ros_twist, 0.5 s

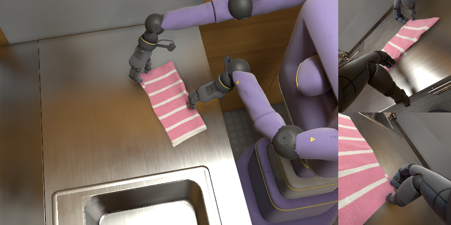R 629 -307 16, 0 0 -100, 79 61 0, 25, tips 17 20 106, 26 61 107, 7 61 107. L 427 -155 22, -7 -1 -100, -99 -9 7, 83, tips 17 11 104, 26 -92 106, 7 -92 106. Camera 662 502 1262, -7 -45 -89, -98 18 -1

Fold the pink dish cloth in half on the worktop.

right_twist: {linear: {x: 0.000, y: 0.000, z: -0.007}, angular: {x: 0.00, y: 0.00, z: 0.00}}
right_gripper: {position: 0.025}
right_thumb: {thumb_x: 0.000, thumb_y: 0.000, thumb_z: 0.000}
right_index: {index_x: 0.000, index_y: 0.000, index_z: 0.000}
right_middle: {middle_x: 0.000, middle_y: 0.000, middle_z: 0.000}
left_twist: {linear: {x: -0.001, y: -0.001, z: -0.008}, angular: {x: 0.00, y: 0.00, z: 0.00}}
left_gripper: {position: 0.083}
left_thumb: {thumb_x: 0.000, thumb_y: 0.000, thumb_z: 0.000}
left_index: {index_x: 0.000, index_y: 0.000, index_z: 0.000}
left_middle: {middle_x: 0.000, middle_y: 0.000, middle_z: 0.000}
